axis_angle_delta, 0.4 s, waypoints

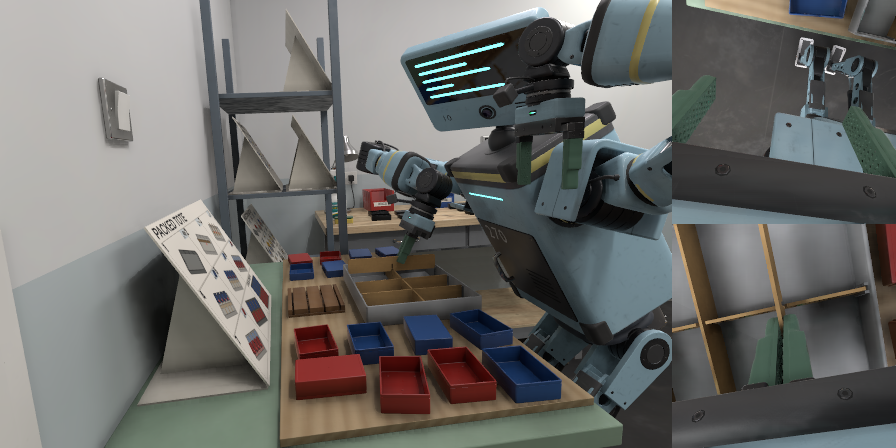R 362 -67 82, 43 1 -90, 3 -100 1, 2. L 212 297 295, 0 0 -100, 0 -100 0, 110. Base. Camera 610 909 344, -8 -98 -16, -99 9 -5

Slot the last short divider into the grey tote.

right position: -0.1 0.0 -0.2; rotation: -0.10 0.99 0.04 0.7; gripper: 0.0
left position: 0.0 0.0 0.0
base: 0.0 0.0 0.0
